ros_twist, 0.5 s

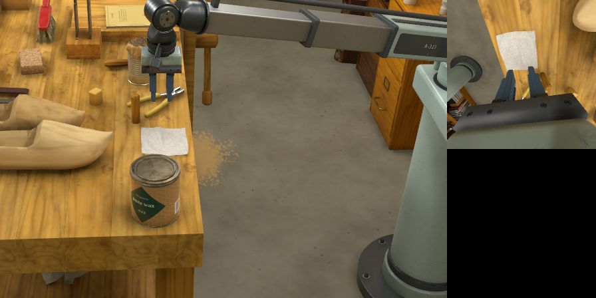R 980 331 133, 0 0 -100, 100 0 0, 28. Camera 1031 1923 1074, -11 -82 -57, -99 10 5

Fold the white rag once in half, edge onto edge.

twist: {linear: {x: -0.017, y: 0.020, z: -0.154}, angular: {x: 0.00, y: 0.00, z: -0.07}}
gripper: {position: 0.028}
